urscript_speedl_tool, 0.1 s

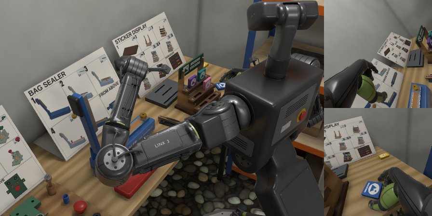R 320 932 1441, -73 64 -23, -30 0 95, 44, tips 15 7 125, 15 87 126, 6 44 75, -10 40 66, -21 39 59. L -115 646 1030, -18 91 37, 16 39 -91, 41, tips 15 -8 124, 14 -85 125, 6 -43 74, -10 -41 66, -21 -39 60. Base. Camera 946, 0 60 80, 100 0 0

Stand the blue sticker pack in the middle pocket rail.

speedl(in_tool([0.000, 0.000, 0.000, 0.00, 0.00, 0.00]), a=5) # right
rq_move(139) # right
set_thumb([0.000, 0.000, 0.000]) # right
set_index([0.000, 0.000, 0.000]) # right
set_middle([0.000, 0.000, 0.000]) # right
set_ring([0.000, 0.000, 0.000]) # right
set_little([-0.009, 0.011, 0.010]) # right
speedl(in_tool([0.000, 0.000, 0.000, 0.00, 0.00, 0.00]), a=5) # left
rq_move(146) # left
set_thumb([0.000, 0.000, 0.000]) # left
set_index([0.000, 0.000, 0.000]) # left
set_middle([0.000, 0.000, 0.000]) # left
set_ring([0.000, 0.000, 0.000]) # left
set_little([0.000, 0.000, 0.000]) # left
set_base([0.000, 0.000, 0.00])
